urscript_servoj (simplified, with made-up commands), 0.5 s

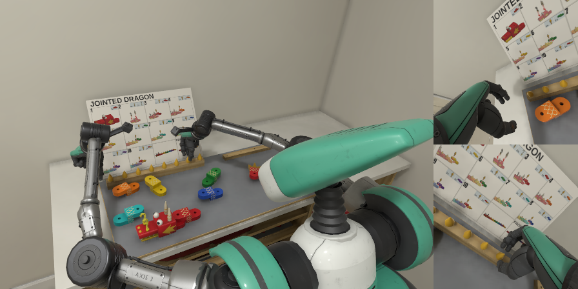R joints 118 -5 -91 40 70 -67 48, 758 61 77, 0 2 -100, 100 2 0, 26, tips 15 26 124, 24 67 126, 7 67 126, -10 41 66, -21 39 60. L joints 99 52 -48 75 54 -86 29, 702 403 133, -1 0 -100, -95 -30 1, 45, tips 15 -17 125, 24 -77 126, 6 -77 126, -10 -40 66, -21 -39 59. Torso joints 81. Base. Camera -130 419 726, 75 -41 -53, -45 -89 6
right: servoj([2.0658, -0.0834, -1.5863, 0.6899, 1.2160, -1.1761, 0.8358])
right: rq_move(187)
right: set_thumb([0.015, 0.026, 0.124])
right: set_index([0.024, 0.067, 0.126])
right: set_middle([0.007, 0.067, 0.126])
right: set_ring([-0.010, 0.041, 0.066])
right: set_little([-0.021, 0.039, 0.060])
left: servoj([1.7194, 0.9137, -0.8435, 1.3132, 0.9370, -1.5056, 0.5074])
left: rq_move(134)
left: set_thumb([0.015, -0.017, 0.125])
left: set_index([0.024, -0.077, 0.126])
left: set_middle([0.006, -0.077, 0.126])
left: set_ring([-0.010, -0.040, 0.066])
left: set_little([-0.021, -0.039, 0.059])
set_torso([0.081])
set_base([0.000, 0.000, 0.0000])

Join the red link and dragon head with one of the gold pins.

right: servoj([2.0367, -0.0654, -1.5948, 0.7178, 1.1930, -1.1546, 0.8582])
right: rq_move(232)
right: set_thumb([0.015, 0.034, 0.124])
right: set_index([0.024, 0.058, 0.125])
right: set_middle([0.007, 0.059, 0.125])
left: set_thumb([0.015, -0.016, 0.125])
left: set_ring([-0.010, -0.041, 0.066])
left: set_little([-0.021, -0.040, 0.058])
set_base([0.000, 0.000, -0.0002])
